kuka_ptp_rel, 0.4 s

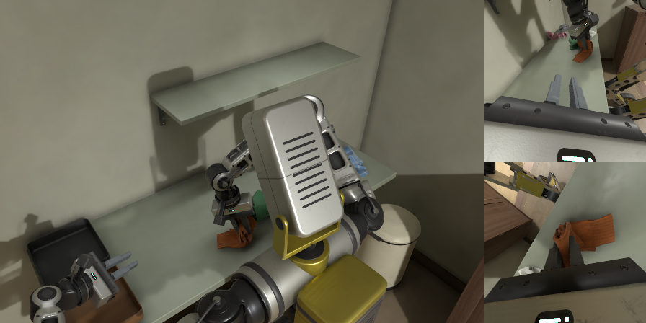R joints 130 10 -121 109 -45 77 -62, 307 -56 59, -22 -23 -95, 65 69 -32, 15. L joints 79 98 -82 112 164 -64 70, 353 275 141, 20 -94 -28, -91 -8 -40, 17. Torso joints 223. Base. Camera -303 468 917, 61 -52 -60, -65 -76 0

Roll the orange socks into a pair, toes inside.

R: PTP_REL {A1 -3.89, A2 -7.67, A3 -1.58, A4 -10.61, A5 5.24, A6 12.15, A7 -4.59}
R: GRIP(11.9)
L: PTP_REL {A1 0.08, A2 0.02, A3 0.13, A4 -0.01, A5 -0.01, A6 -0.08, A7 0.19}
SET_torso({t1 -1.1})
